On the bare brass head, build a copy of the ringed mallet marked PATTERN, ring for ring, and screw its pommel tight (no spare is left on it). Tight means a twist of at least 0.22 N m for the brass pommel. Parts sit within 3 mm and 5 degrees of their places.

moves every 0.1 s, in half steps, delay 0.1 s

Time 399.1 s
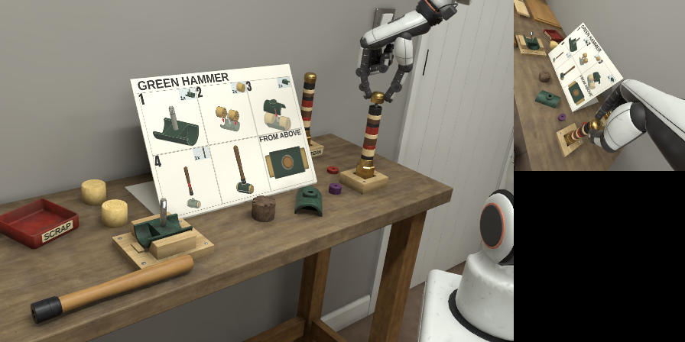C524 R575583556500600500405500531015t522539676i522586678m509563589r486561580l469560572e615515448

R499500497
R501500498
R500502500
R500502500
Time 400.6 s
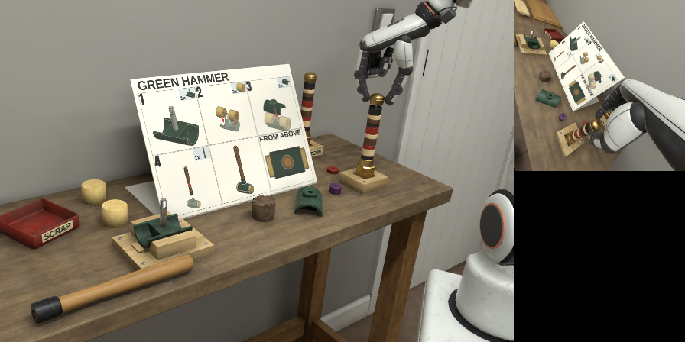C524 R575584556500600500405500531020t520535676i524590678m509563593r486560583l469559575e615515448

Rt482509500i516492500m500500502l500500502
Rt488510500i511491500m500500502r500500502
Rt498510500i503491499m500500502l501500502
Rt505510500i496490498r500499501
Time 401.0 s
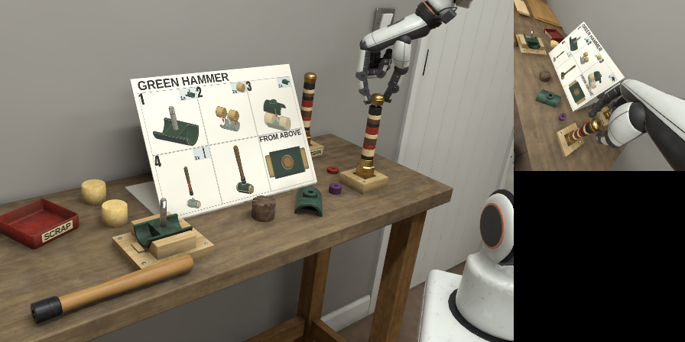C524 R575584556500600500405500531006t501544676i542582678m509562596r486560586l469558577e615515448

Rt508510499i493490497m500500501r500499501
Rt509506500i495493498m500500501
Rt510505500i495494498r500500501
Rt510504499i494494497m500500501l500500501
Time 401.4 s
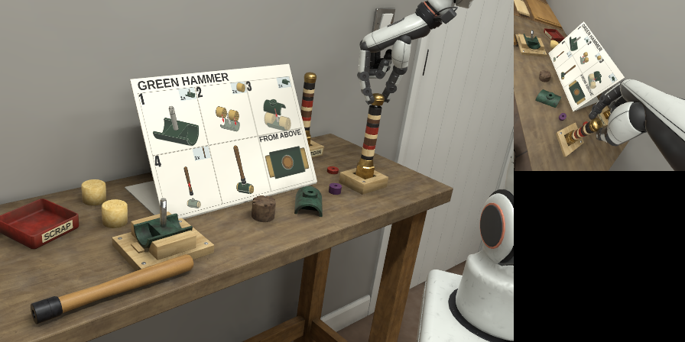C524 R575584556500600500405500531002t503547677i539579678m509563597r486559587l470558579e616515448

Rt511504498i493495497
Rt512505498i492495497
Rt513506498i492494497
Rt513508498i492493497
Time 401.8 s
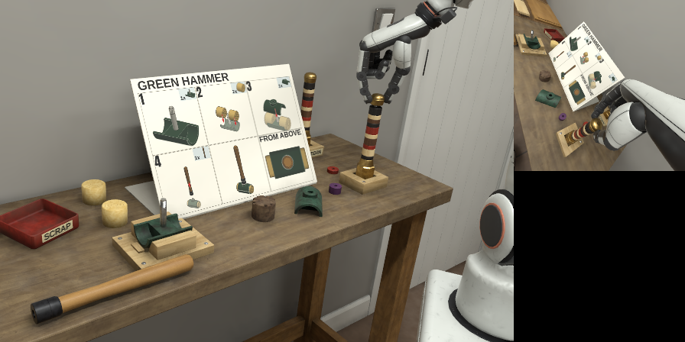C524 R575584556500600500405500531010t510542676i532584678m509563598r486559588l470558579e615515448

Rt512509498i494492497
Rt510510497i496491497
Rt504500500i497501500m500500501r500500501
Rt502497500i499504500
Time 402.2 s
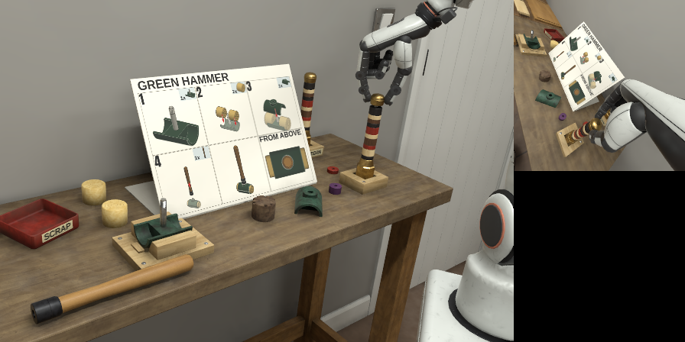C524 R575584556500600500405500531015t520538677i523586678m509563598r486559588l470558579e615515448

Rt500496500i500504500
Rt495498500i506502500
Rt487502500i513498500
Rt483507500i517493500
